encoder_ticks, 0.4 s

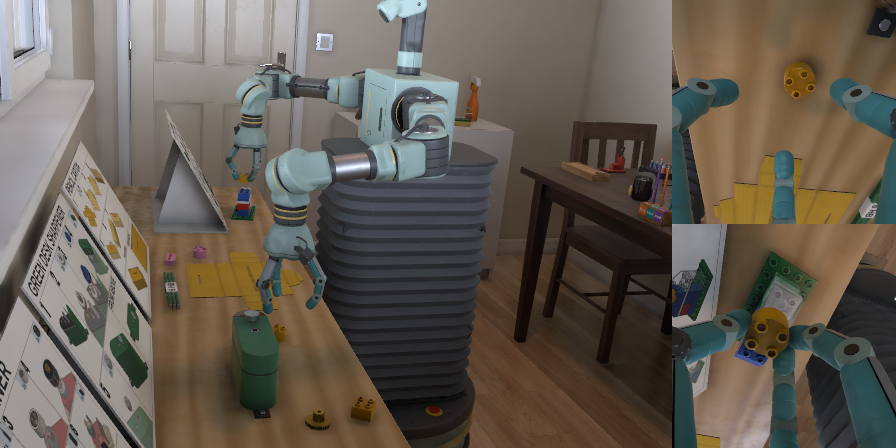R joints 87 46 -90 123 -130 111 52, 411 -198 108, 1 -3 -100, -98 19 -1, 20, tips 0 -35 147, 8 5 147, -8 4 146. L joints 82 73 -88 65 -121 101 0, 445 630 76, 0 1 -100, 78 63 0, 76, tips 0 47 147, 39 -23 146, -40 -23 147. Torso joints 252. Base. Camera 685 1840 598, -25 -92 -29, -97 24 7
3042,2567,1025,3452,573,3314,2645,20,0,-35,147,8,5,147,-8,4,146,2977,2882,1052,2790,666,3195,2046,76,0,47,147,39,-23,146,-40,-23,147,252,0,0,2048

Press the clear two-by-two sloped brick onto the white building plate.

3033,2518,1030,3443,564,3321,2690,5,0,-16,140,-1,-9,139,0,-7,139,2977,2883,1052,2792,666,3196,2047,77,0,46,147,39,-23,146,-40,-23,146,252,0,0,2048
